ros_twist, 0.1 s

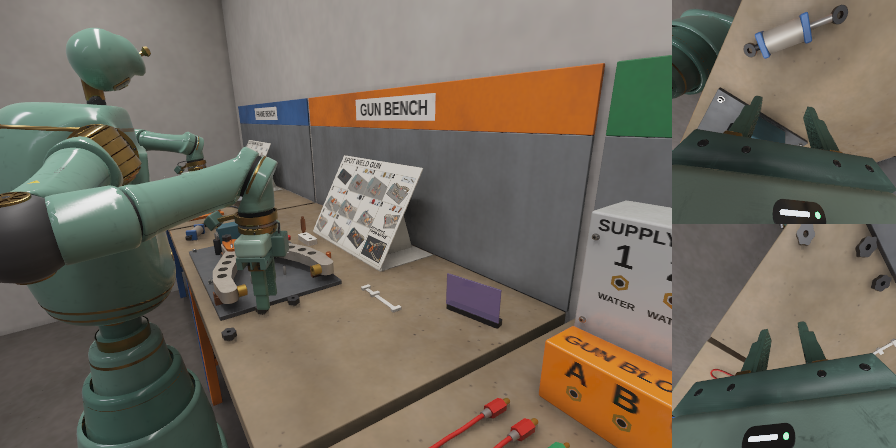R 271 -448 982, 0 0 -100, 56 83 0, 39. L 309 347 983, 6 -12 -99, 89 46 0, 59. Base. Camera 118 -1018 1287, 44 85 -30, 88 -48 -6

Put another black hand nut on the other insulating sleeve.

right_twist: {linear: {x: 0.000, y: 0.000, z: 0.000}, angular: {x: 0.00, y: 0.00, z: 0.00}}
right_gripper: {position: 0.039}
left_twist: {linear: {x: 0.000, y: 0.000, z: 0.000}, angular: {x: 0.00, y: 0.00, z: 0.00}}
left_gripper: {position: 0.059}
cmd_vel: {linear: {x: -0.027, y: -0.123}, angular: {z: 0.00}}
